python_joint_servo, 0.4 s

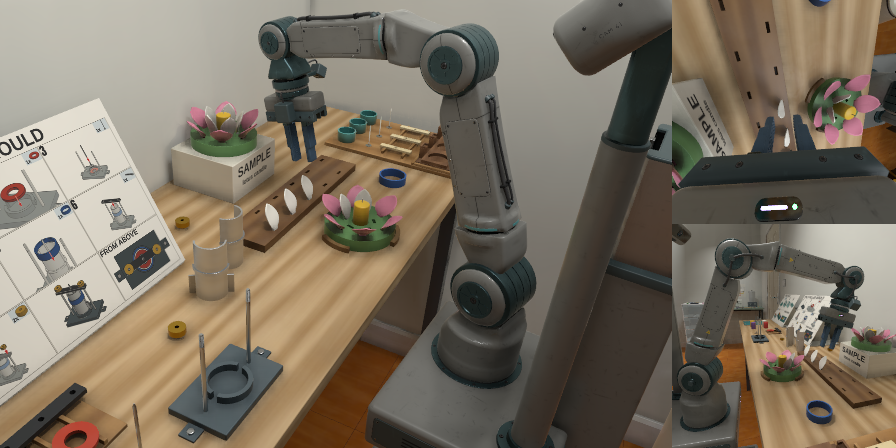R joints 13 15 8 88 -3 91 85, 488 -55 107, -25 0 -97, -97 0 25, 26. Torso joints 260. Camera -120 901 649, 41 -75 -52, -86 -51 6
arm.servo_j([0.220, 0.269, 0.134, 1.534, -0.056, 1.592, 1.490])
arm.gripper.move(0.026)
torso.move(0.260)

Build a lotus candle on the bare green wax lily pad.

arm.servo_j([0.253, 0.283, 0.189, 1.639, -0.089, 1.485, 1.448])
